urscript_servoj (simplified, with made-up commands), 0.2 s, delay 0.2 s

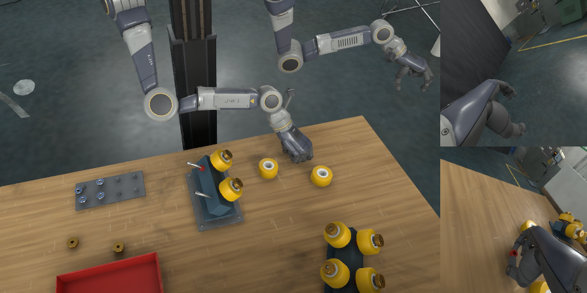R joints -16 47 -76 68 18 -58 50, 404 218 4, 0 0 -100, 76 65 0, 4, tips 18 33 106, 19 59 108, 6 44 65, -10 41 58, -21 40 53. L joints 92 23 -18 85 23 -58 -15, 266 699 80, 19 16 -97, -49 -84 -23, 62, tips 15 -8 124, 24 -85 125, 6 -85 125, -10 -40 67, -21 -39 59. Torso joints 664. Base. Camera 1009 -188 870, -63 16 -76, 26 97 0
right: servoj([-0.2875, 0.8258, -1.3339, 1.1813, 0.3187, -1.0092, 0.8667])
right: rq_move(245)
right: set_thumb([0.018, 0.033, 0.106])
right: set_index([0.019, 0.059, 0.108])
right: set_middle([0.006, 0.044, 0.065])
right: set_ring([-0.010, 0.041, 0.058])
right: set_little([-0.021, 0.040, 0.053])
left: servoj([1.5988, 0.3949, -0.3157, 1.4853, 0.4090, -1.0168, -0.2544])
left: rq_move(91)
left: set_thumb([0.015, -0.008, 0.124])
left: set_index([0.024, -0.085, 0.125])
left: set_middle([0.006, -0.085, 0.125])
left: set_ring([-0.010, -0.040, 0.067])
left: set_little([-0.021, -0.039, 0.059])
set_torso([0.664])
set_base([0.000, 0.000, 0.0000])

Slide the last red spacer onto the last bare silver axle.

right: servoj([-0.2731, 0.8485, -1.3161, 1.2394, 0.3410, -1.0706, 0.8488])
right: rq_move(255)
right: set_thumb([0.018, 0.036, 0.105])
right: set_index([0.019, 0.054, 0.106])
right: set_middle([0.006, 0.045, 0.065])
right: set_ring([-0.010, 0.042, 0.058])
right: set_little([-0.021, 0.041, 0.052])
left: rq_move(90)
left: set_thumb([0.015, -0.009, 0.124])
left: set_index([0.024, -0.084, 0.125])
left: set_ring([-0.010, -0.040, 0.066])
